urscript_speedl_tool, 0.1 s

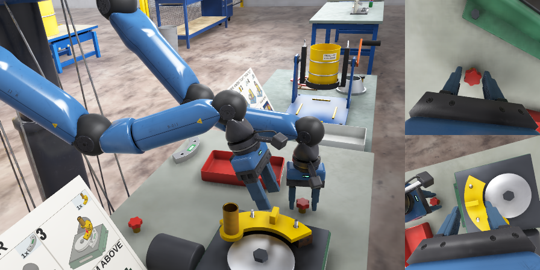R 115 498 650, 36 92 -17, -45 1 -89, 58. L 233 630 777, 0 100 0, -98 0 19, 48. Base. Camera 657, -3 46 89, 100 7 0

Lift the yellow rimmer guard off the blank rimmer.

speedl(in_tool([0.004, -0.001, 0.007, 0.03, 0.02, -0.03]), a=5) # right
rq_move(98) # right
speedl(in_tool([0.000, 0.000, 0.000, 0.00, 0.00, 0.00]), a=5) # left
rq_move(124) # left
set_base([0.000, 0.000, 0.00])
